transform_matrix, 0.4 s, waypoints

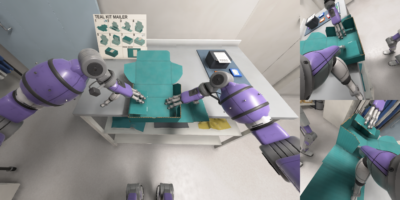R 459 -193 818, 0 -7 -100, 7 100 -7, 96, tips -16 -21 112, 28 139 102, 1 153 102, -18 148 94. L 421 132 909, -9 31 -95, -29 90 32, 96, tips 18 31 114, 27 -144 96, 4 -159 95, -18 -147 95. Base. Head 0 54. Camera 149 1 1326, 58 0 -81, 0 -100 0
right matrix: -0.998 0.069 0.005 0.459 0.069 0.995 -0.070 -0.193 -0.010 -0.069 -0.998 0.818; gripper: 0.096; thumb: -0.016 -0.021 0.112; index: 0.028 0.139 0.102; middle: 0.001 0.153 0.102; ring: -0.018 0.148 0.094
left matrix: -0.953 -0.288 -0.095 0.421 -0.303 0.902 0.309 0.132 -0.003 0.323 -0.946 0.909; gripper: 0.096; thumb: 0.018 0.031 0.114; index: 0.027 -0.144 0.096; middle: 0.004 -0.159 0.095; ring: -0.018 -0.147 0.095
base: 0.000 0.000 0.000
head: 0.001 0.951

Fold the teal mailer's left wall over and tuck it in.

right matrix: -0.997 0.080 -0.010 0.458 0.081 0.991 -0.107 -0.197 0.001 -0.108 -0.994 0.811; thumb: -0.015 -0.027 0.108; index: 0.019 0.135 0.105; middle: 0.016 0.143 0.111; ring: -0.018 0.145 0.097
left matrix: -0.953 -0.251 -0.167 0.424 -0.302 0.792 0.531 0.135 -0.001 0.557 -0.831 0.908; index: 0.028 -0.150 0.089; middle: 0.006 -0.149 0.106; ring: -0.018 -0.138 0.105
head: 0.003 0.950
